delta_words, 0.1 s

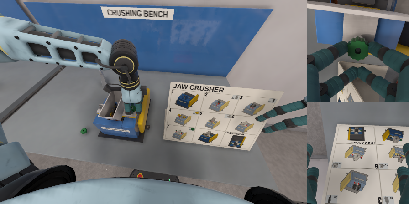R 387 272 124, 0 100 0, -100 0 9, 112, tips 19 -66 131, 19 66 131, -19 66 131, -19 -66 131. L -73 357 241, 0 100 0, 1 0 100, 22, tips 19 19 129, 19 -19 130, -19 -5 126, -19 5 126. Camera 543, 0 79 61, 100 0 0

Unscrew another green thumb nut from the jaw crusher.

R right 0 tipaway 0t500500500i500500500m500500500r500500500 L away 8 tipaway 1 ccw 24 close 15t500478491i500534481m500519489r500481488
